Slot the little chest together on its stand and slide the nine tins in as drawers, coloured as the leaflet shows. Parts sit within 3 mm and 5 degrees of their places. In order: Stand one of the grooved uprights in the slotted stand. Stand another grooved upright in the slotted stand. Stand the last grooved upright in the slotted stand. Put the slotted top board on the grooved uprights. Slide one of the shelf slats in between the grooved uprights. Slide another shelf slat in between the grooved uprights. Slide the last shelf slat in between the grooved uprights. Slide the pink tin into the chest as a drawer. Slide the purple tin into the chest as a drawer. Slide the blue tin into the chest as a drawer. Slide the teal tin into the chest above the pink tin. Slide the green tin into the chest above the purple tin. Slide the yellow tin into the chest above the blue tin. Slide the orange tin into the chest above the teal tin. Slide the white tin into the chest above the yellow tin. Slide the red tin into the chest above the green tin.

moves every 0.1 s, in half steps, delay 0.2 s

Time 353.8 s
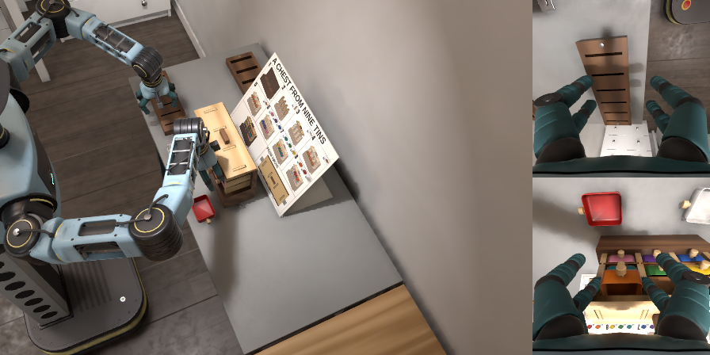C560 R484800426521597509459500591088t519447631i519552631m481535632r481465632e462732346 L438812496502599515406507468071t519544631i519457631m481457631r481543631e368752520

Rm500502500r500498500
Rm500505500r500495500
Rm500508499r500492499
Rm500512499r500488499
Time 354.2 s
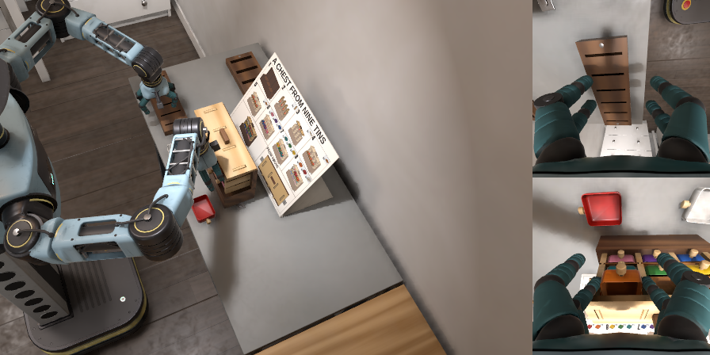C560 R484800426521597509459500591089t519447631i519552631m481537633r481463633e461732346 L438812496502599515406507468071t519544631i519457631m481457631r481543631e368752520

R498498498m500513498r500487498
hold
Rm500506499r500494499
R490498495
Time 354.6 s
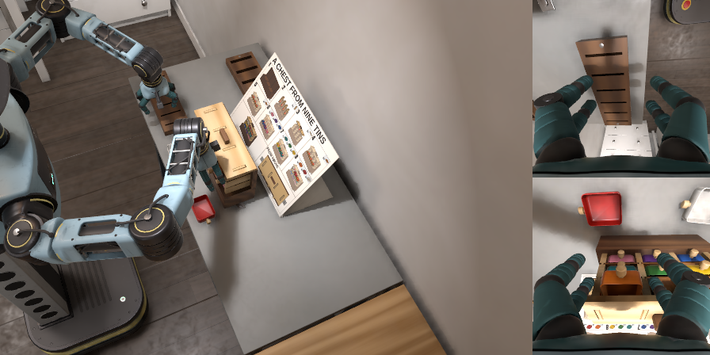C560 R484800426521597509459500591089t519447631i519552631m481547632r481453632e462732346 L438812496502599515406507468071t519544631i519457631m481457631r481543631e368752520

R481500490
R469500485
R464500482500500498500t500505500i500494500m500495500r500505500
R471500485503500494500t500511500i500488500m500489500r500511500
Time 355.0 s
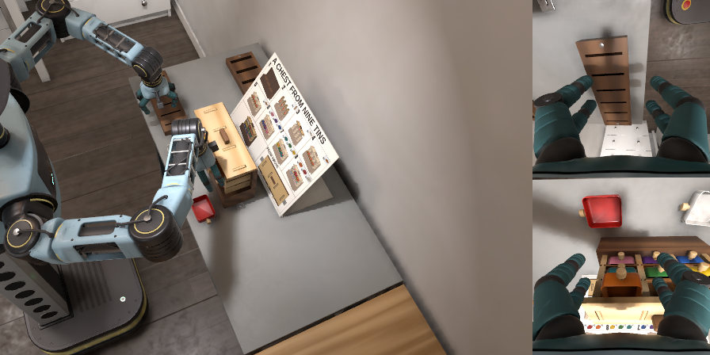C560 R482800425521597509459500591089t519447631i519552631m481553631r481448631e461732346 L438813496502599515406507468071t519544631i519457631m481457631r481543631e368752520

R483504492505500489500t500511500i500488500m500489500e497492490
R492508495508500483500t500511500i500488500m500489500r500511500
R496510498511500477500t500511500i500488500m500489500r500511500
R496510498511498475500t500511500i500488500m500489500r500511500
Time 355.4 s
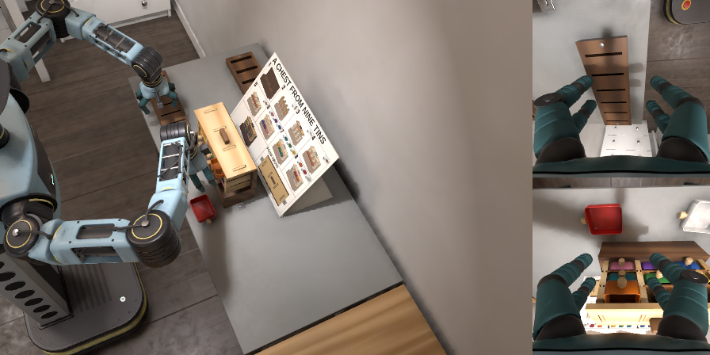C560 R478800423524596510459500591071t519456631i519543631m481544631r481455632e461731343 L438812496502599515406507468071t519544631i519457631m481457631r481543631e368752520

R496510498511498477500t500512500i500488500m500488500r500511500
R498508498508498483500t500512500i500488500m500488500r500512500
R500504498505500489500t500503499i500495499m500495499r500505499
R500502500t500512496i500483495m500482495r500518495
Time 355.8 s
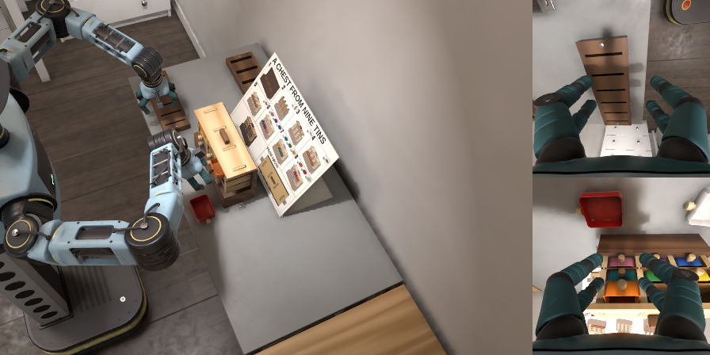C560 R478802423538591517458500591041t519472632i519528631m481530632r481469632e461731340 L438812496502599515406507468071t519544631i519457631m481457631r481543631e368752520

R500500500t500504499i500496499m500495499r500505499
R502500500t500511498i500486496m500485496r500515496
R504498500t500497502i500504502m500503502r500497502
R508498503i500505502
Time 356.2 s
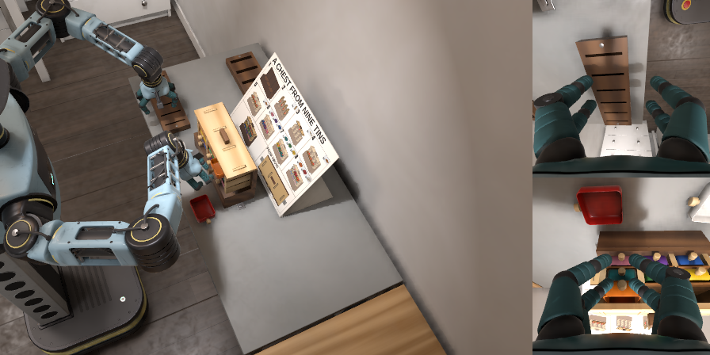C560 R479803423541589519458500591020t519481629i519517629m481518629r481481629e461731340 L438812496502599515406507468071t519544631i519457631m481457631r481543631e368752520

R513498506
R519498508
R525498511
R525498511
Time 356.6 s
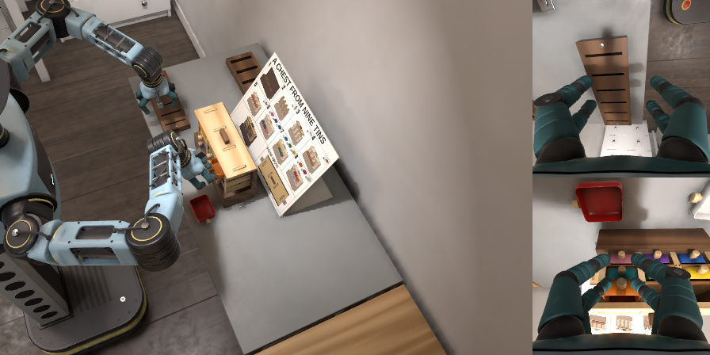C560 R480803424541589518458500591025t519479631i519520631m481520631r481479631e461731341 L438812496502599515406507468071t519544631i519457631m481457631r481543631e368752520

R521500508
R515500506
R510500503
hold
